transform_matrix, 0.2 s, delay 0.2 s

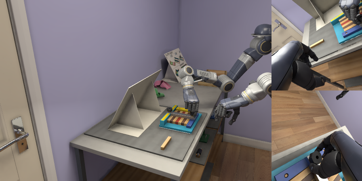R 484 41 77, 0 0 -100, -24 97 0, 14, tips 14 27 124, 15 68 125, 6 43 72, -10 40 64, -21 39 58. L 374 258 146, 17 -3 -99, -98 14 -17, 26, tips 15 -19 124, 15 -75 125, 7 -44 74, -10 -40 66, -22 -39 59. Base. Camera 617 1178 596, 15 -94 -32, -99 -15 -4
right matrix: -0.971 -0.240 0.003 0.484 -0.240 0.971 0.002 0.041 -0.003 0.001 -1.000 0.077; gripper: 0.014; thumb: 0.014 0.027 0.124; index: 0.015 0.068 0.125; middle: 0.006 0.043 0.072; ring: -0.010 0.040 0.064; little: -0.021 0.039 0.058
left matrix: -0.139 -0.976 0.169 0.374 -0.990 0.136 -0.025 0.258 0.001 -0.171 -0.985 0.146; gripper: 0.026; thumb: 0.015 -0.019 0.124; index: 0.015 -0.075 0.125; middle: 0.007 -0.044 0.074; ring: -0.010 -0.040 0.066; little: -0.022 -0.039 0.059
base: 0.000 0.000 0.000

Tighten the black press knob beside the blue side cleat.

right matrix: -0.814 0.581 0.001 0.484 0.581 0.814 -0.001 0.041 -0.001 0.000 -1.000 0.077; gripper: 0.000; thumb: 0.018 0.052 0.116; index: 0.019 0.043 0.117; middle: 0.006 0.043 0.068; ring: -0.010 0.040 0.060; little: -0.020 0.039 0.054
left matrix: -0.138 -0.976 0.169 0.374 -0.990 0.136 -0.023 0.259 0.000 -0.171 -0.985 0.146; index: 0.015 -0.076 0.125; little: -0.021 -0.039 0.059
